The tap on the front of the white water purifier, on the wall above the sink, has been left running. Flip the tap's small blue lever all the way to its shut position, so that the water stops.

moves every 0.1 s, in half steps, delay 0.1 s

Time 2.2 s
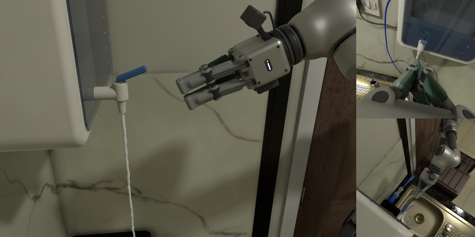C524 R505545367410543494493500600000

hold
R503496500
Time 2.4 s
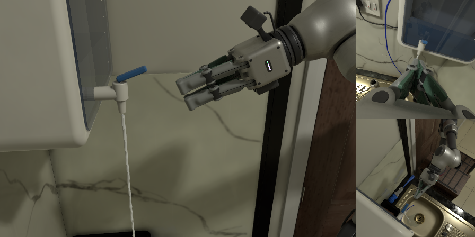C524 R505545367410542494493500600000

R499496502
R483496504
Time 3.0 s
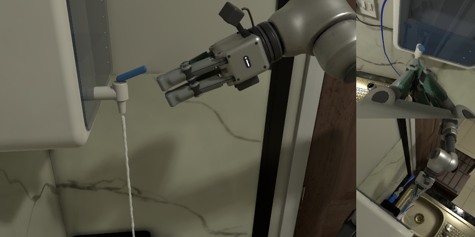C524 R494543368410543494493500600000

R466470497
R473468498
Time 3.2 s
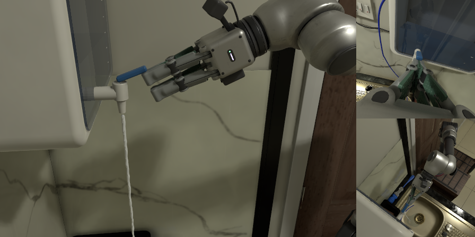C524 R490540368410543494493500600000

R476470498
R479476497
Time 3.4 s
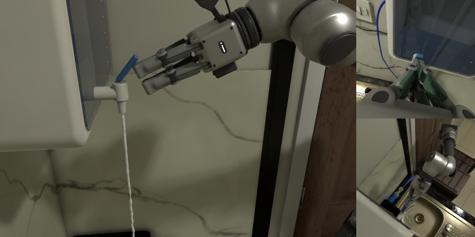C524 R487537368410543494493500600000

R479484497
R484488497
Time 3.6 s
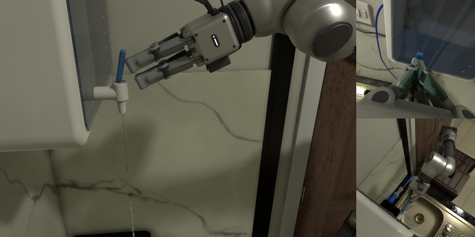C524 R484536368410543494493500600000

R490490499
hold
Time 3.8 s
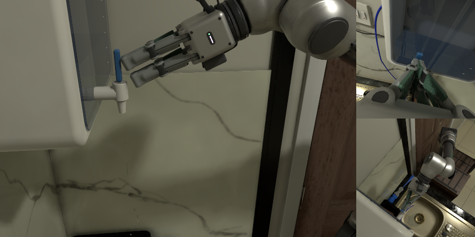C524 R484535368410543494493500600000

R493494499
hold
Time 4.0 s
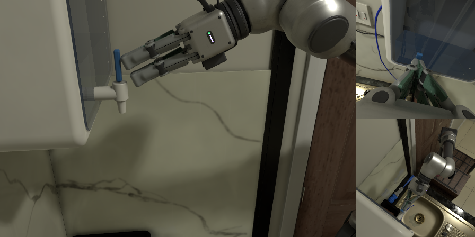C524 R484535368410543494493500600000

hold
R498496499
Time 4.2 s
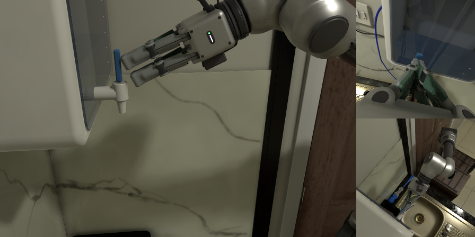C524 R484535368410543494493500600000

R507496501
R524496502
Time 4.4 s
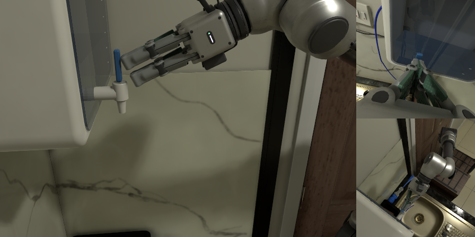C524 R484535368410542494493500600000

R546498505502500501540
R571496506502500501540
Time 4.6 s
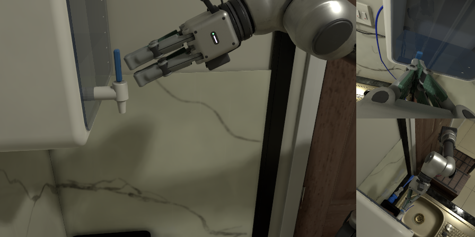C524 R488535368409542494493500600000

R586498507500500500540
R584498506498500499540
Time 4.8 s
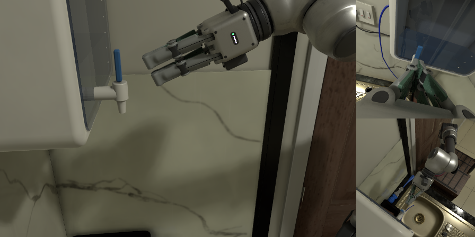C524 R497535369409541494493500600000

R571498506498500499540
R550498503501498498540
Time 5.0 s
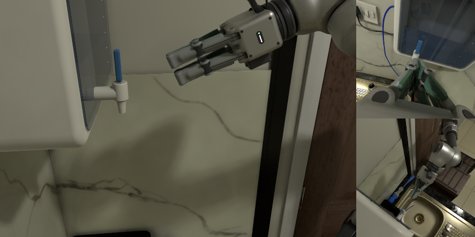C524 R505535369409542494494500600021

R531498503501498498540
R516500500500500497540
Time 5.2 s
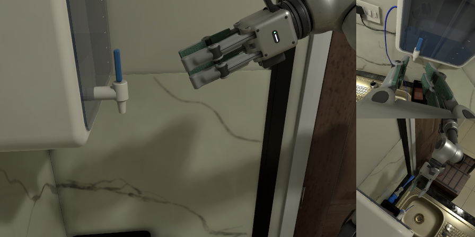C524 R508535370409542494493500600053

R508496499498500499540
R504496498500500500534
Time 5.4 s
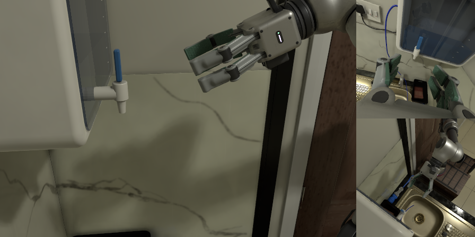C524 R508535370410542494493500600094

hold
hold
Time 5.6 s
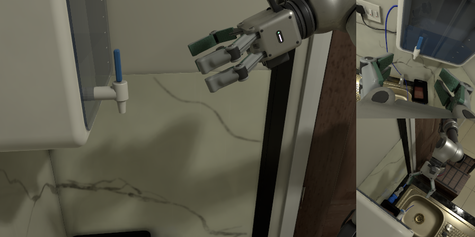C524 R508535370410542494493500600112

hold
hold
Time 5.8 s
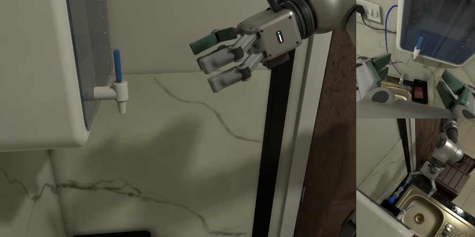C524 R508535370410542494493500600111

R506496500
R508494499
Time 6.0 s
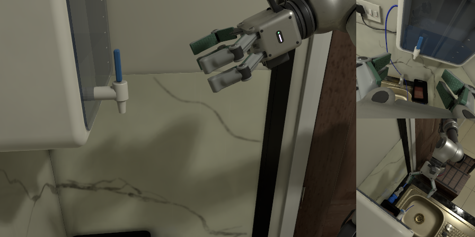C524 R509535370410542494493500600111

hold
hold
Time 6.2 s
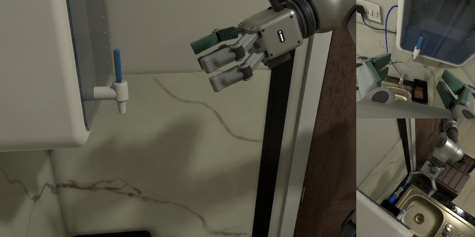C524 R509535370410542494493500600111

hold
hold
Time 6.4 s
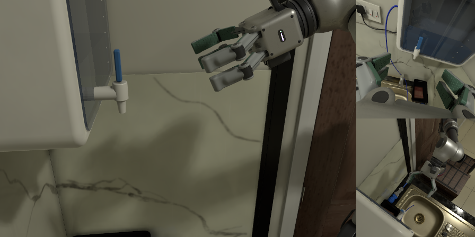C524 R509535370410542494493500600111

hold
hold
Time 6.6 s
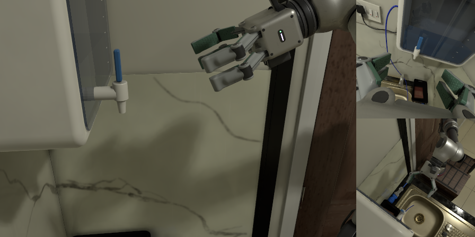C524 R509535370410542494493500600111

hold
hold
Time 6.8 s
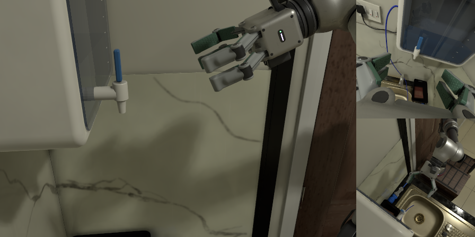C524 R509535370410542494493500600111

hold
hold
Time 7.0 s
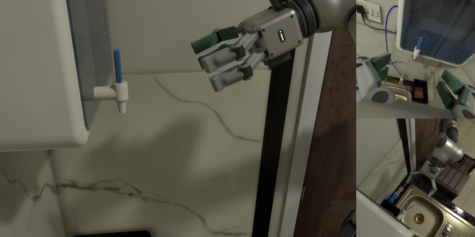C524 R509535370410542494493500600111

hold
hold
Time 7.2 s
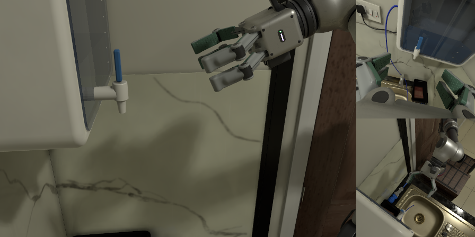C524 R509535370410542494493500600111

hold
hold
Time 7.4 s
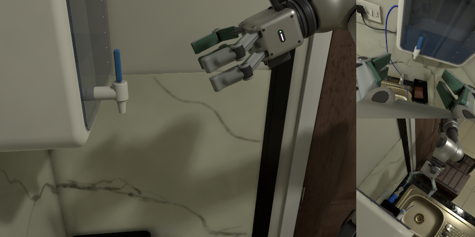C524 R509535370410542494493500600111

hold
hold
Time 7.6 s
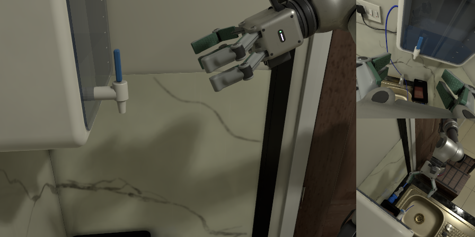C524 R509535370410542494493500600111

done
